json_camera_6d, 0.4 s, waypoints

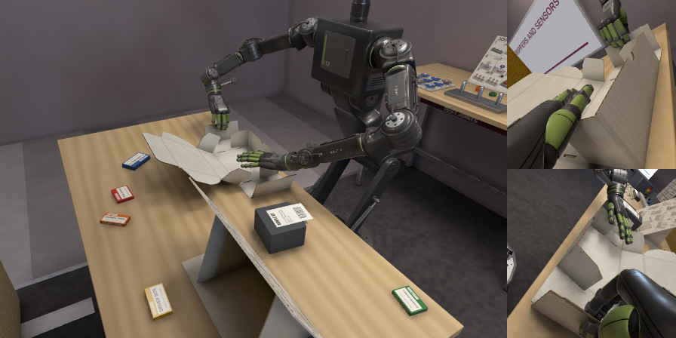R -130 -180 1525, -2 87 49, 44 45 -78, 0, tips 15 39 125, 21 51 125, 5 53 124, -13 52 123, -28 52 109. L 33 20 1309, -35 63 69, 82 57 -10, 30, tips 57 -103 74, 27 -143 97, 4 -154 102, -18 -145 97, -36 -118 91. Base. Camera 729, 3 -85 -53
{"right": {"position": [-0.130, -0.180, 1.525], "rotation": [0.900, -0.199, 0.389, 0.436, 0.448, -0.780], "gripper": 0.000, "thumb": [0.015, 0.039, 0.125], "index": [0.021, 0.051, 0.125], "middle": [0.005, 0.053, 0.124], "ring": [-0.013, 0.052, 0.123], "little": [-0.028, 0.052, 0.109]}, "left": {"position": [0.033, 0.020, 1.309], "rotation": [0.457, -0.530, 0.714, 0.816, 0.569, -0.100], "gripper": 0.030, "thumb": [0.057, -0.103, 0.074], "index": [0.027, -0.143, 0.097], "middle": [0.004, -0.154, 0.102], "ring": [-0.018, -0.145, 0.097], "little": [-0.036, -0.118, 0.091]}, "base": [0.000, 0.000, 0.000]}

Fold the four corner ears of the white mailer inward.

{"right": {"position": [-0.121, -0.192, 1.499], "rotation": [0.902, -0.199, 0.384, 0.432, 0.447, -0.783], "gripper": 0.000, "thumb": [0.018, 0.064, 0.113], "index": [0.020, 0.041, 0.120], "middle": [0.005, 0.048, 0.122], "ring": [-0.012, 0.047, 0.121], "little": [-0.027, 0.050, 0.109]}, "left": {"position": [0.035, 0.036, 1.316], "rotation": [0.456, -0.516, 0.726, 0.817, 0.567, -0.110], "gripper": 0.031, "thumb": [0.057, -0.103, 0.075], "index": [0.027, -0.143, 0.097], "middle": [0.004, -0.154, 0.102], "ring": [-0.018, -0.146, 0.097], "little": [-0.036, -0.118, 0.092]}, "base": [0.000, 0.000, 0.000]}
